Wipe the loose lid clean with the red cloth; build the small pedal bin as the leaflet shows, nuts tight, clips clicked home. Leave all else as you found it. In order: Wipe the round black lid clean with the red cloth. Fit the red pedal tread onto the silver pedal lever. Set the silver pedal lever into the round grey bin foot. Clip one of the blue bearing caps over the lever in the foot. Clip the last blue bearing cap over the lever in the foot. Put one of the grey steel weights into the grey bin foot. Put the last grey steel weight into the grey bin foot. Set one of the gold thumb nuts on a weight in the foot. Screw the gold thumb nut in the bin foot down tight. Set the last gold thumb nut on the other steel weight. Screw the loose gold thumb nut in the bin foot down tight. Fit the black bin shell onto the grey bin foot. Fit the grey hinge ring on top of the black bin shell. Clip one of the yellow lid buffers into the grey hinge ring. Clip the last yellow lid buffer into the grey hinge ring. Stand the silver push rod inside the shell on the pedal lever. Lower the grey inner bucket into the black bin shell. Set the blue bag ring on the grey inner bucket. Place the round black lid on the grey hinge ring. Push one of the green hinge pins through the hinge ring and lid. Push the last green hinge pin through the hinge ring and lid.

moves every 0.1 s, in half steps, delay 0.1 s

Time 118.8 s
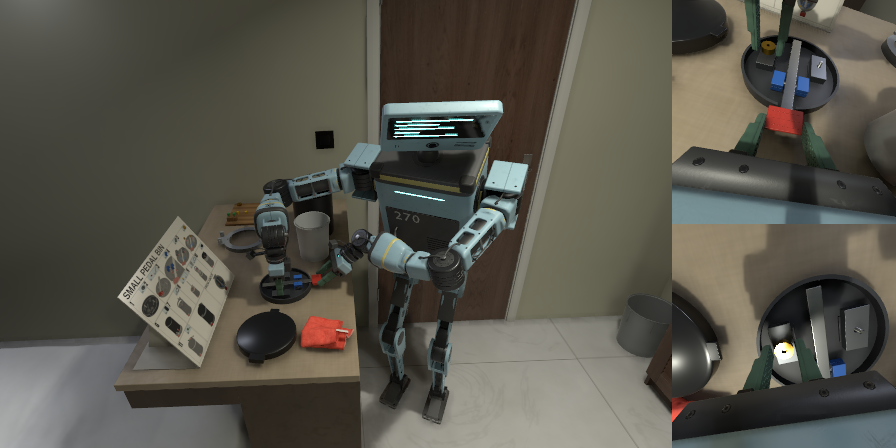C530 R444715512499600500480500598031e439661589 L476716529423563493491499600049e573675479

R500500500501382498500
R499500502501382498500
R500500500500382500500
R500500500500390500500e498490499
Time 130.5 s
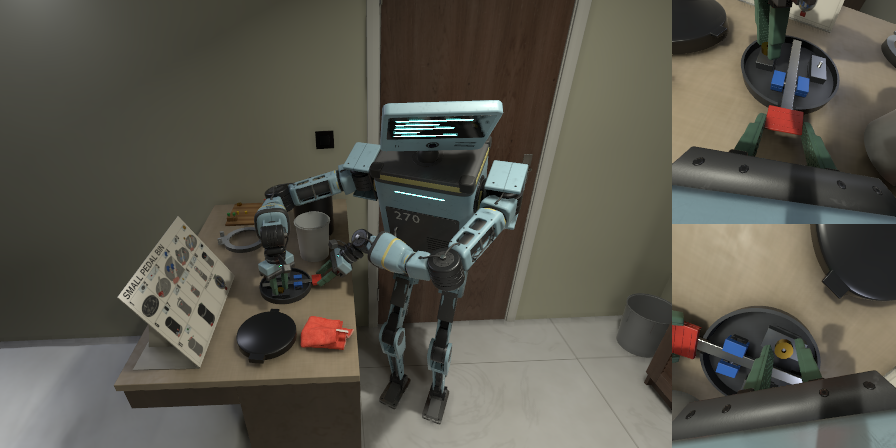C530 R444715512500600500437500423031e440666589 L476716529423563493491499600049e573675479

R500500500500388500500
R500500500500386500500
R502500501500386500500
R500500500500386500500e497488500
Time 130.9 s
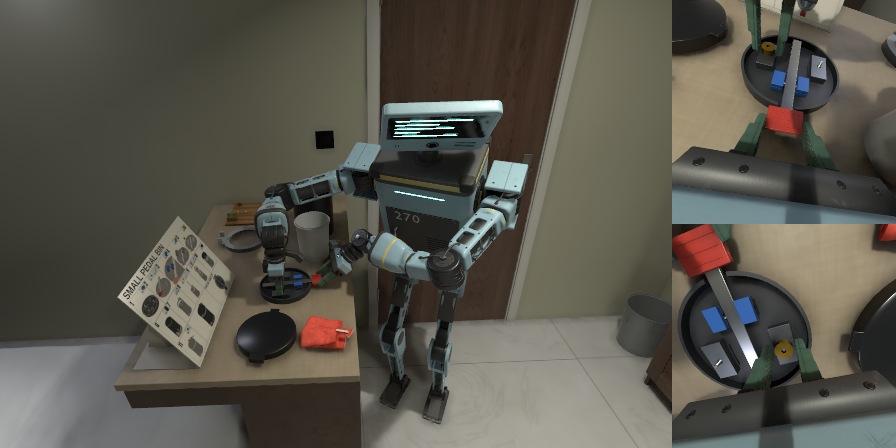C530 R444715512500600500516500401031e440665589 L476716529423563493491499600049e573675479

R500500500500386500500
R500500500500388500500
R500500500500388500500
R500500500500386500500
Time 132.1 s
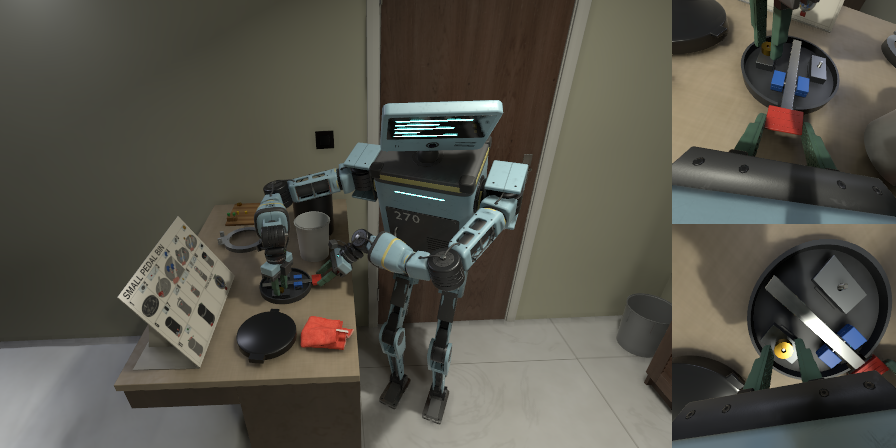C530 R444715512499600500541500591031e439661589 L476716529423563493491499600049e573675479

R500500500501386498500
R500500500501386498500
R500500500500386500500
R500500500500394500500e498490499
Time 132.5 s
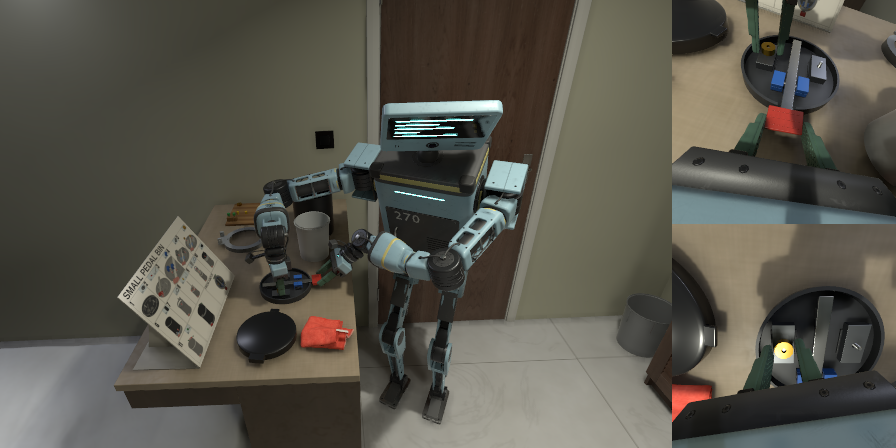C530 R444715512500600500458500591031e439661589 L476716529423563493491499600049e573675479

R500498500500434500500
hold
hold
hold
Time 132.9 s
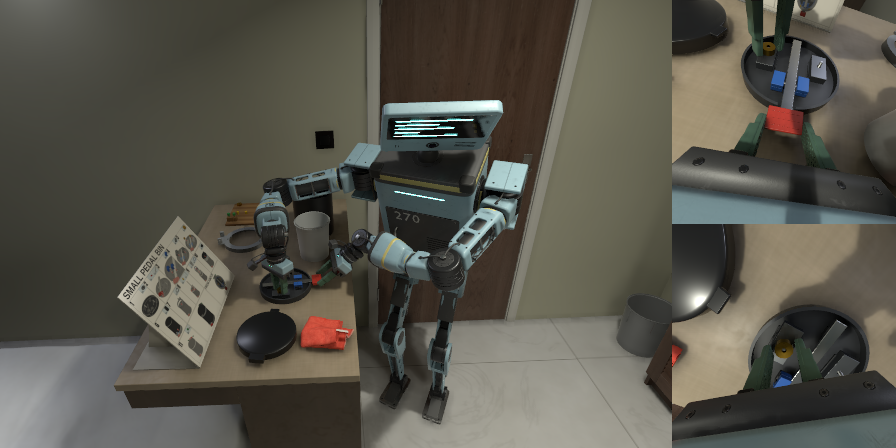C530 R444715512500600500426500568031e439659589 L476716529423563493491499600049e573675479

hold
R500502500
hold
R500502500
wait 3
R500500500500504500469
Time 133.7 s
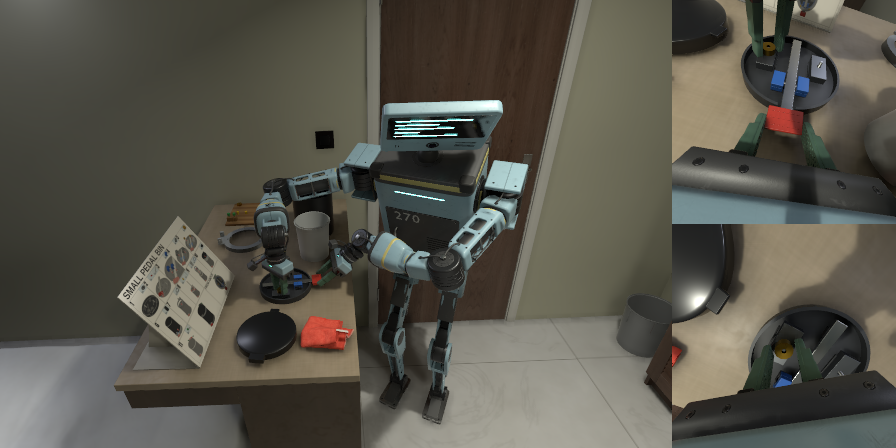C530 R444715512500600500426500568031e439660589 L476716529423563493491499600049e573675479

R500500500500518500500
R500500500500556500500
R500500500500592500500
R500500500500608500500
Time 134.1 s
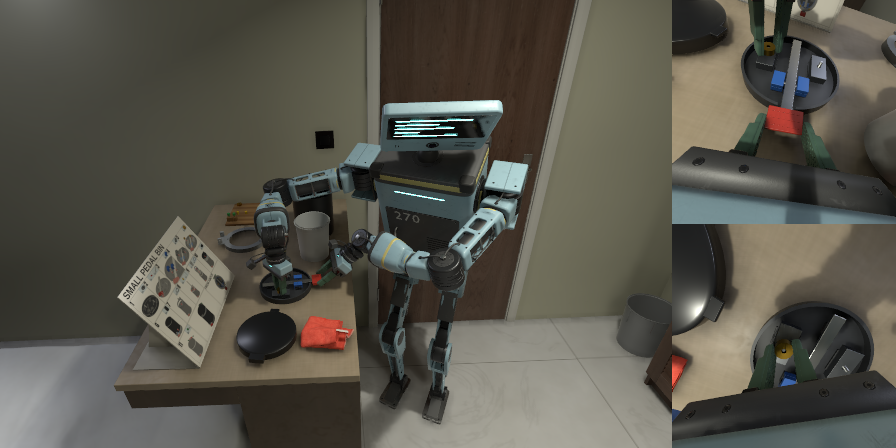C530 R444715512500600500441500581024e439660589 L476716529423564493491499600049e573675479

R500500500500614500500
R500500500500614500500
R500500500500614500500e500500500
R500500500499614502500
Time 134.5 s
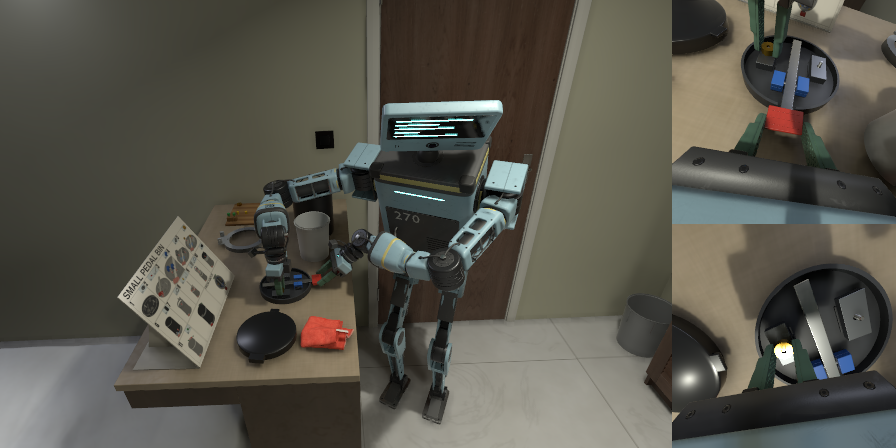C530 R444715512500600500520500598024e439662589 L476716529423564493491499600049e573675479

R500500500499612502500
R500500500499612502500
R500500500499614502500
R500500500499614502500
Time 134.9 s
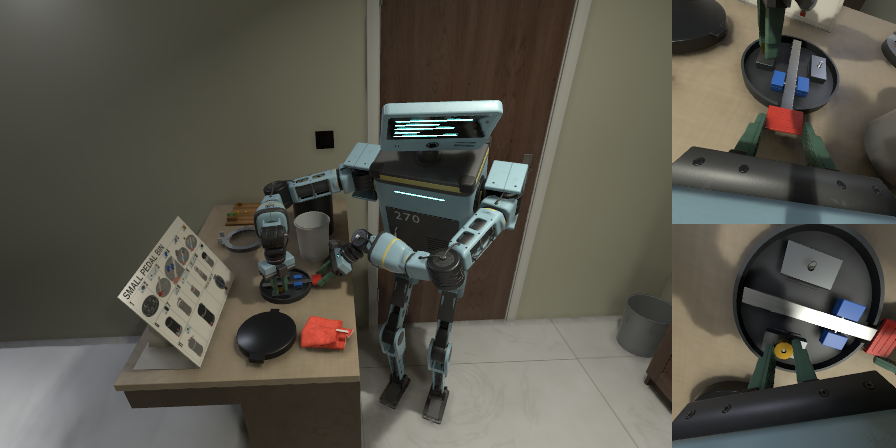C530 R444715512500600500587500550024e439662589 L476716529423564493491499600049e573675479

R500500500499614502500e500500500
R500500500499614502500
R502498501500612503500
R502498501502612501500
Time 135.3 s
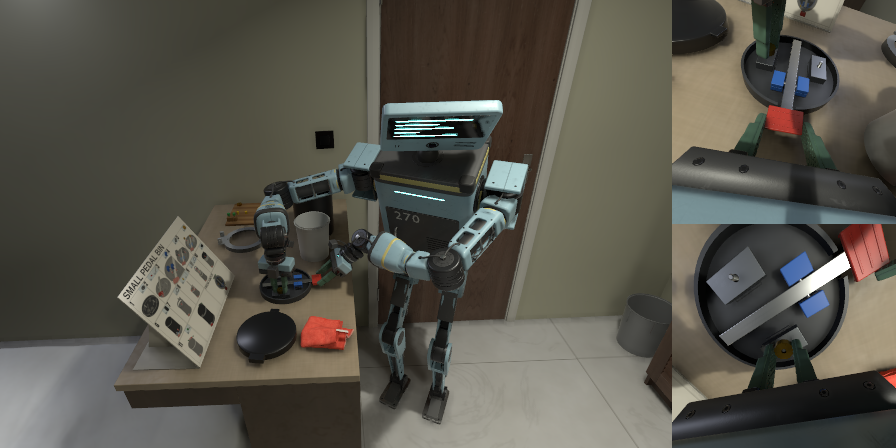C530 R444715512500600500594500467024e439663589 L476716529423564493491499600049e573675479

R502498501500614500500
R502498501500614500500
R502498501500614500500e500500500
R498500499500614500500
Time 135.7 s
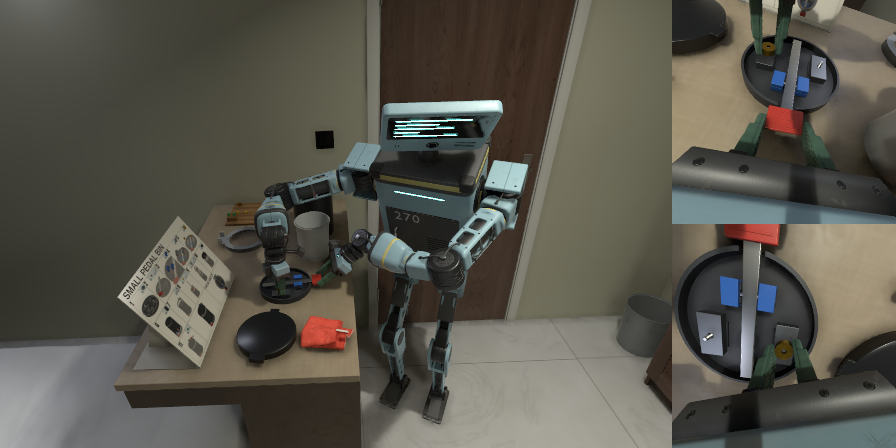C530 R444715512500600500538500408024e440665589 L476716529423564493491499600049e573675479

R498500499500614500500
R500500500500616500500
R501500498500616500500
R500500500502616501500
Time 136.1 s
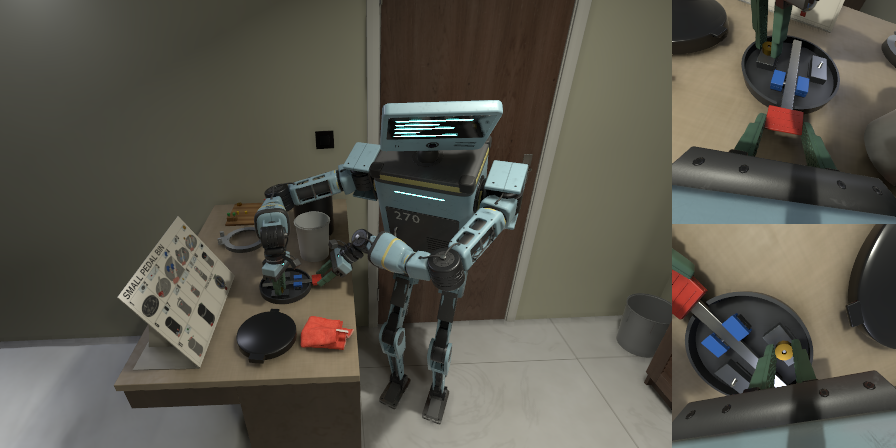C530 R444715512500600500456500410023e440666589 L476716529423564493491499600049e573675479

R499500502502610501500
R500500503500570500500
R502500504500526500500
hold
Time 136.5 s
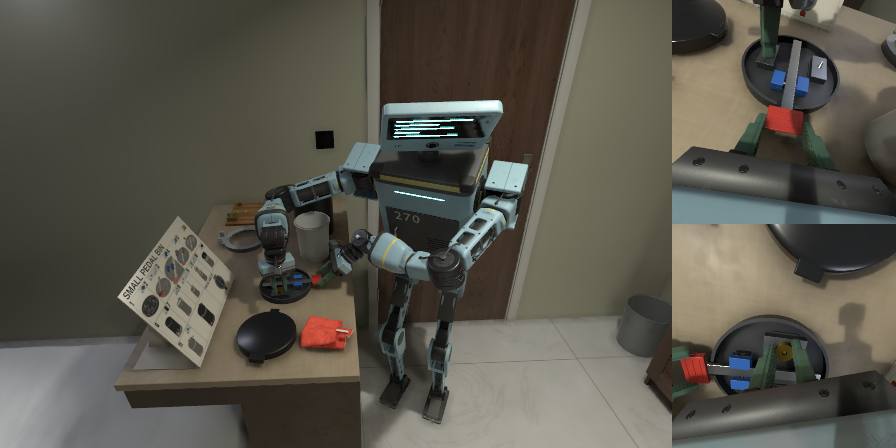C530 R444715512499600500408500460023e440667589 L476716529423564494491499600049e573675479

hold
R502500501500504500510
R502500501500504500509
hold
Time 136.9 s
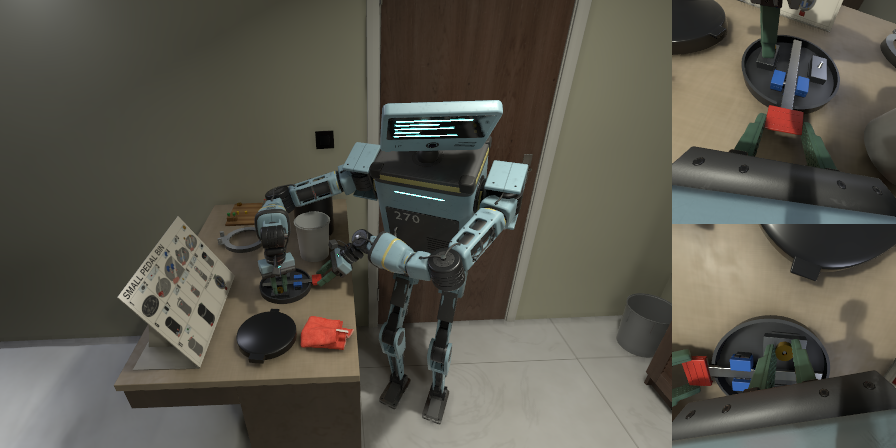C530 R444715512499600500408499462022e440667589 L476716529423564494491499600049e573674479

hold
R500494500500500500500
R500468500e496482499
R498436503500494500500
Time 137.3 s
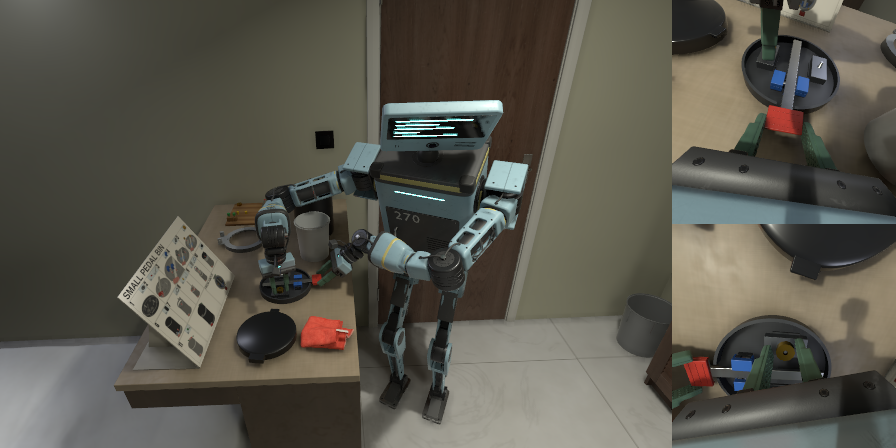C530 R444715512499600500407500463031e440667589 L476716529423564494491499600049e573674479

R488408519502474501500
R474398538505454504500
R455412566508442503500
R443438592508436503500
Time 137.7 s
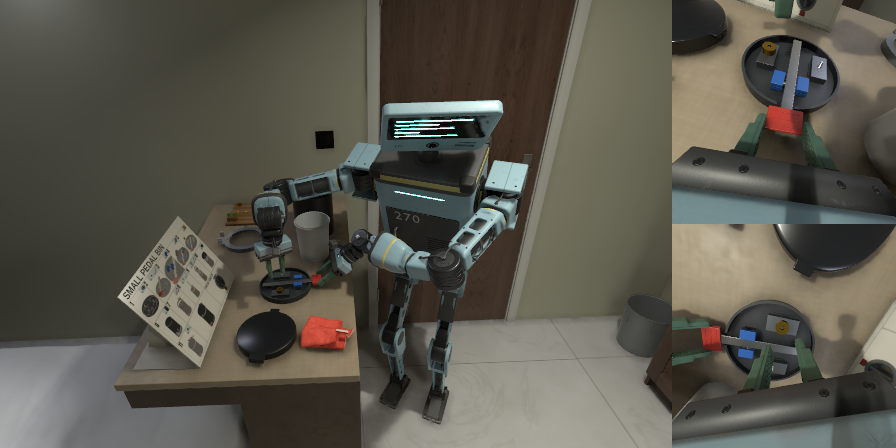C530 R441697516498600501416499446031e439660591 L476716529423564494491499600049e573674479

R437460608508434503500
R437478615509432502500
R438490616512430501500
R439496619512430501500
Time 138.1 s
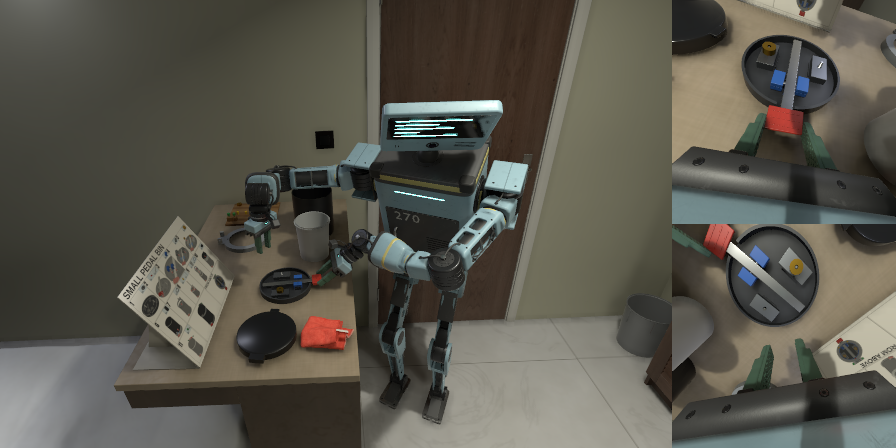C530 R428687538494600505451502413031e439652610 L476716529423564494491499600049e573675479

R440500620512430501500
R442502621513428500500
R445506621514426498500
R447508620514426498500e545466576
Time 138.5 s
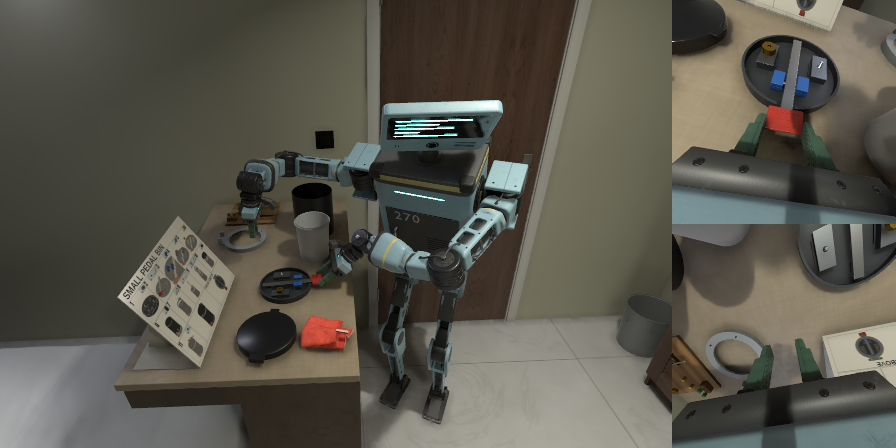C530 R415687564490599509502510400031e446645631 L476716529423564494491499600049e573675479

R449508622515428496500
R451510623515428496500
R451510626516426495500
R451510626516428495500
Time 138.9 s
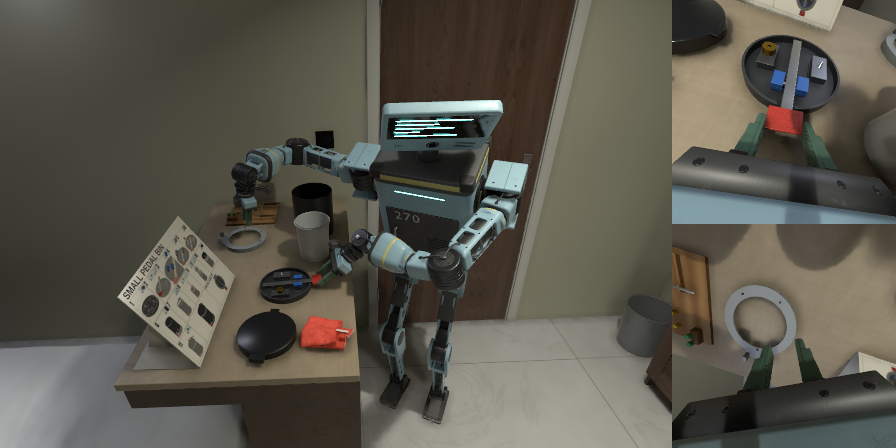C530 R404689591486598513553519417031e456637647 L476716529423564494491499600049e573674479

R452512624518428493500e540482537
R455512624519428494500e534488531
R457512625519430494500e531490526
R457512625519432492500e521494518
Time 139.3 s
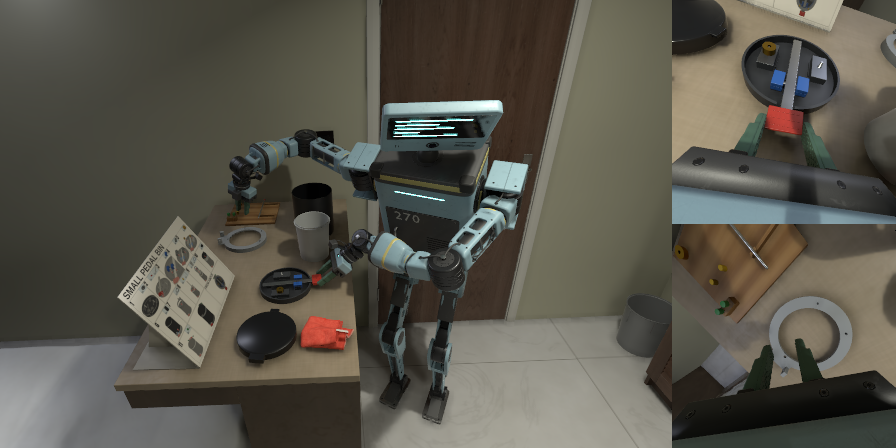C530 R393692619482597517588523459031e465633655 L476716529423563494491499600049e573675479

R457514625519434492500e515498514
R458516623519436492500e513500510
R461516626522436491500e504508505
R461518626520438490500
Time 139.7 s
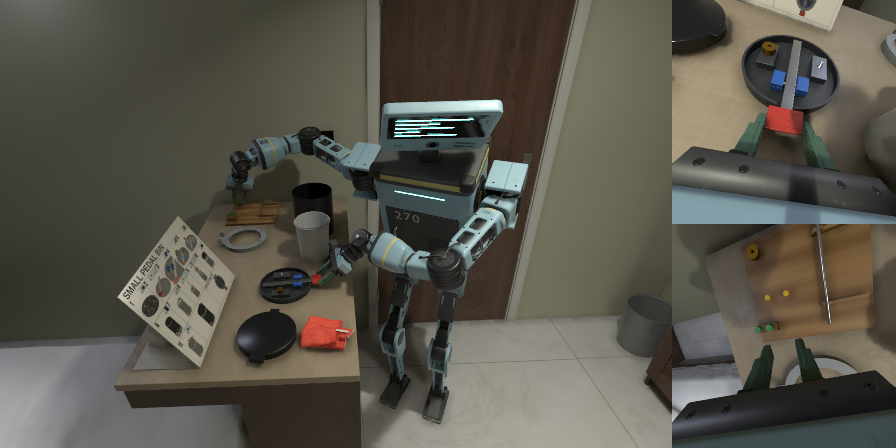C530 R384695646479595521598520509031e469632658 L476716529423564494491499600049e573674479

R462522624520440490500
R465526621520444490500
R470532607519448492500
R476542589516456492500
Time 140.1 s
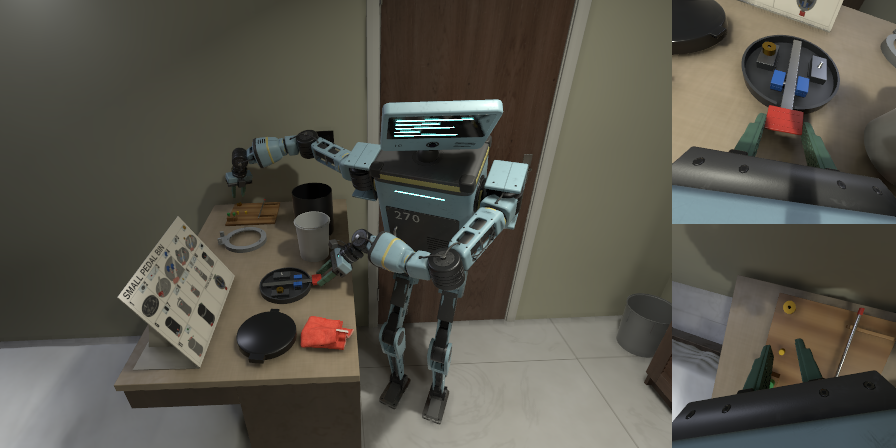C530 R376700674476594525585508553031e466636657 L476716529423564494491499600049e573674479

R486548552511472496500
R492546517504486498500
R496530499
R498510496
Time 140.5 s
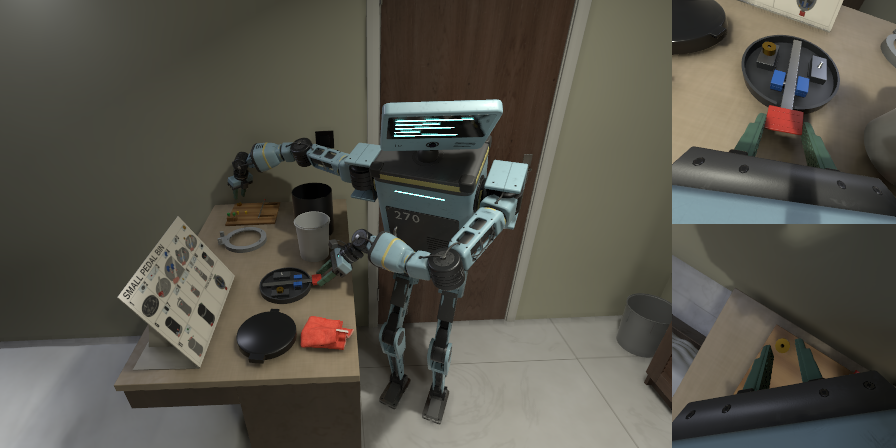C530 R373709687473593526571501571031e461643653 L476716529423564494491499600049e573674479

hold
hold
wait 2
R498502499
hold
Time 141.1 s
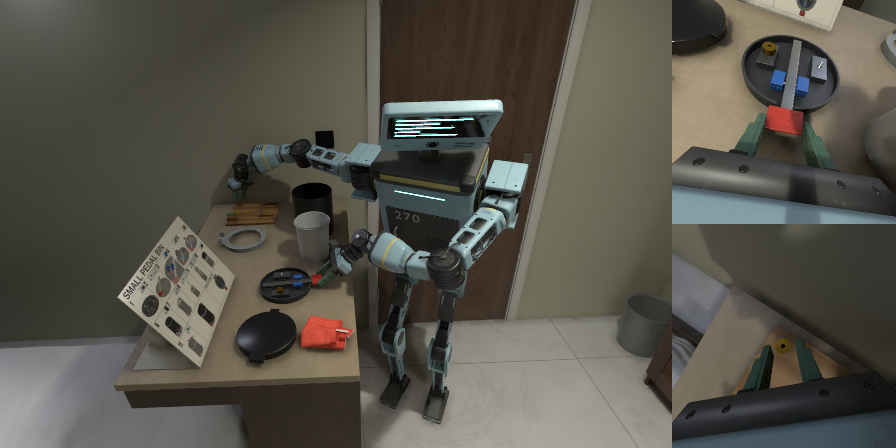C530 R373710686473593526570501571031e460644652 L476716529423564494491499600049e573674479

R500502497
hold
R500500500
hold
R498508499
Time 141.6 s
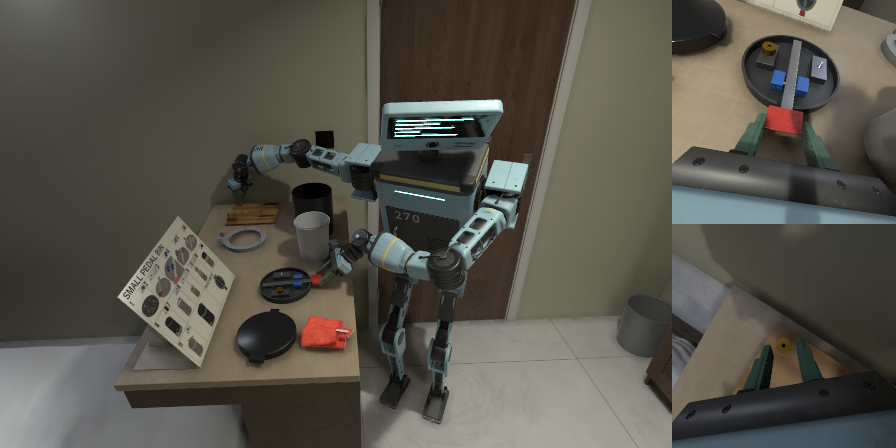C530 R373711686473593526570501571031e460644652 L476716529423564494491499600049e573674479

R496522499
R496530499
R498532499e492522494
R500524500
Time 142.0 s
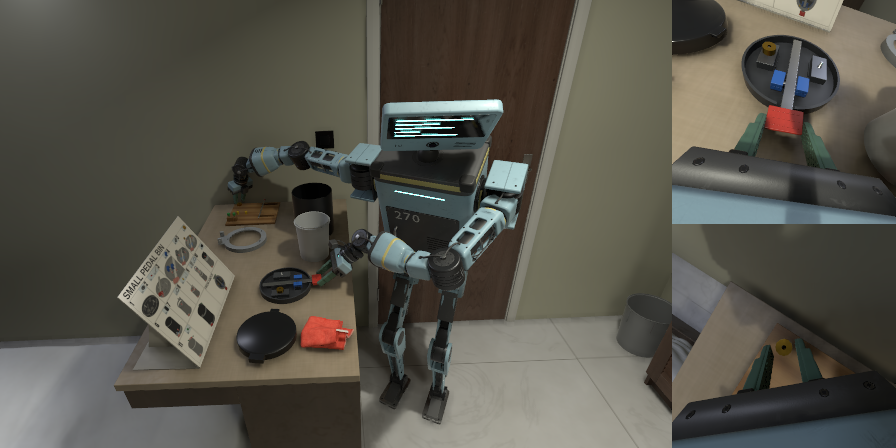C530 R372714686473593526570501571031e459645650 L476716529423564494491499600049e573674479

hold
R500502500501500498500
hold
hold
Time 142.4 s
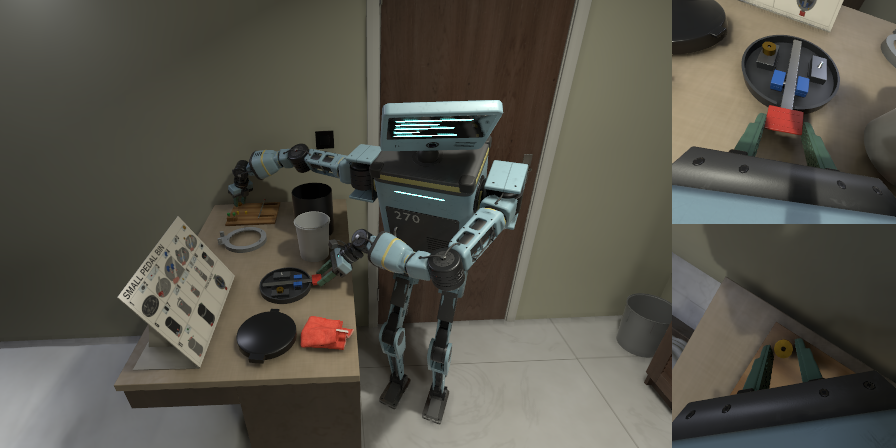C530 R372718686474593526570500571031e458648650 L476716529423564494491499600049e573674479

R500500500500500500469 L500500500500500500510
L500500500500500500509
hold
hold
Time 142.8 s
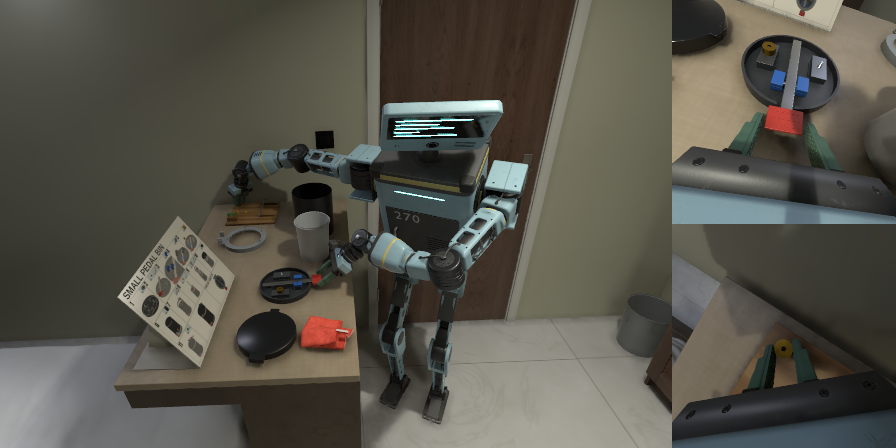C530 R372718686474593526570500571024e458648650 L476716529423564494491499600058e573674479

R500488500 L500484500
R500466500 L500458500e492472494
R492452484500498500500 L508438489e499460482
R478452456500494500500 L523434470e518460466
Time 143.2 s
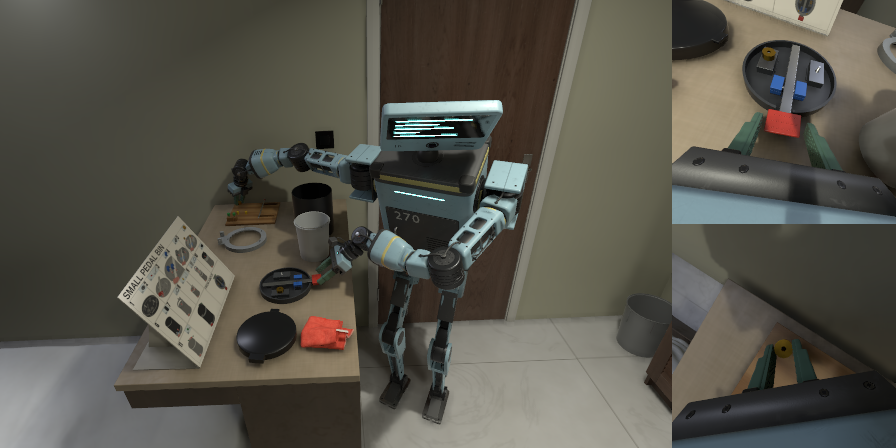C530 R372714686474593526570500571024e459646650 L476712529423564494491499600058e572672478

R469460424500492500500 L542440444e544464448
R467466398500492500500 L563452419e571466431
R473470380500490500500 L576470405e593474425
R482474374500490500500 L583484399e608482429
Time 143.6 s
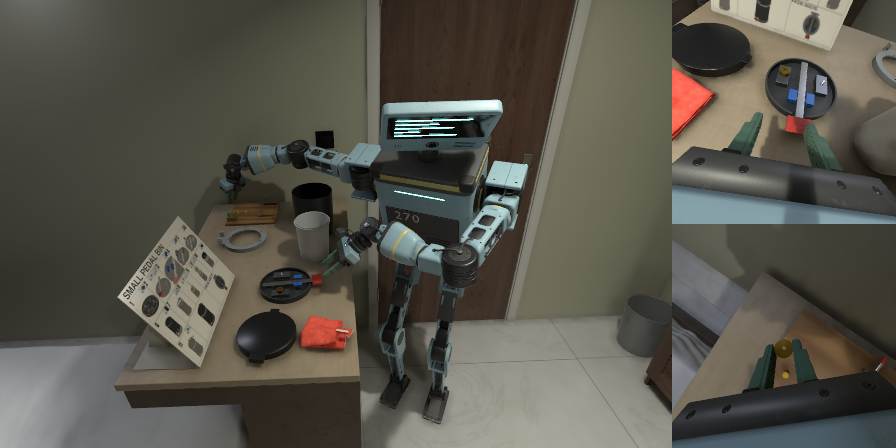C530 R366705671473593525567500574024e457643648 L485699518423564494491499600058e582664467

R491480376498490499500 L578492409e605486443
R497484373498490499500 L562494427e589486461
R505486374500490500500 L539496454e558488479
R512488374500488500500 L517498480
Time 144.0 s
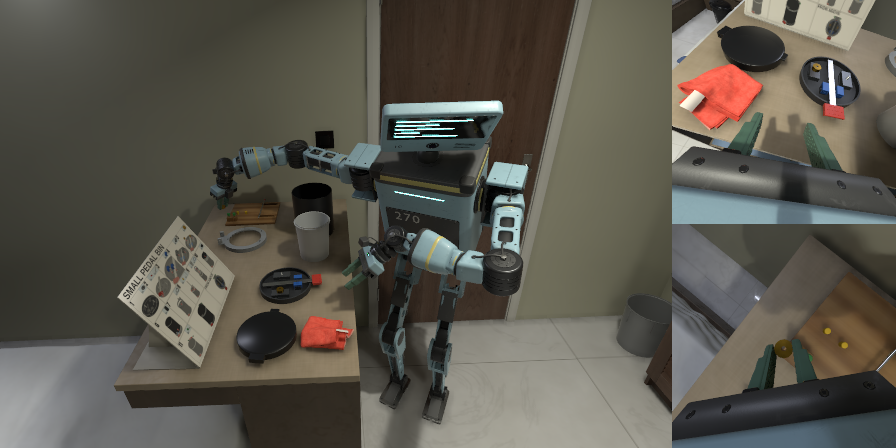C530 R364700643472593522561499579024e455642645 L501696499423563494491499600058e604660454

R519490374498488499500
R523490375498488499500
R528492376498488499500
R533492375498488499500
